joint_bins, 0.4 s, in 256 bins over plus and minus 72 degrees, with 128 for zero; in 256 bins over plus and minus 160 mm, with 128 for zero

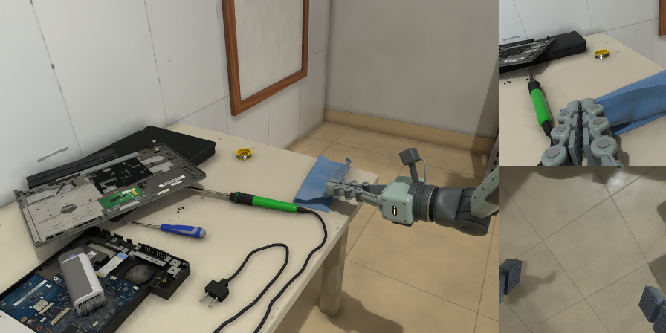R joints 100 5 -85 75 -82 98 -108, 548 90 189, 0 0 -100, 0 100 0, 116. L joints 19 104 -77 117 -33 -66 -33, 418 653 52, 75 62 -21, 64 -77 0, 1. Torso joints 19. Camera -154 906 465, 85 -12 -50, -17 -98 -5

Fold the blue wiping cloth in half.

128 128 128 128 128 128 128 255 125 124 123 126 119 121 134 0 128
